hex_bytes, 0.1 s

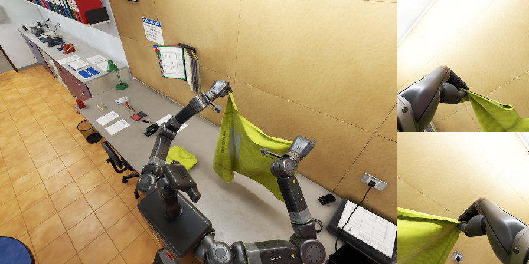R 435 708 655, 55 64 54, 45 -77 45, 0, tips 16 39 125, 21 51 126, 5 47 126, -12 46 122, -28 88 110. L 134 595 961, 58 57 58, -41 82 -40, 0, tips 12 -43 124, 22 -50 126, 3 -51 126, -12 -47 122, -27 -49 109. Base. Camera 1359, -4 68 74, 100 6 0

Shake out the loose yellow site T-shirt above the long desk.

800800800800800800FFF800800800800800800800800800800800800800800800800800800800800800FFF800800800800800800800800800800800800800800800800800800
